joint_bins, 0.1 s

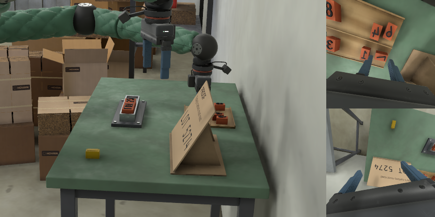R joints -18 125 28 117 -58 80 -142, 622 -401 279, 0 0 -100, 0 100 0, 110. L joints 95 8 -96 69 96 -86 -139, 898 -134 57, -1 0 -100, -34 -94 0, 44. Torso joints 612. Camera 98 -1664 625, 38 87 -32, 92 -39 4

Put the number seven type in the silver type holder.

128 128 128 128 128 128 128 255 127 128 128 128 127 129 127 102 128
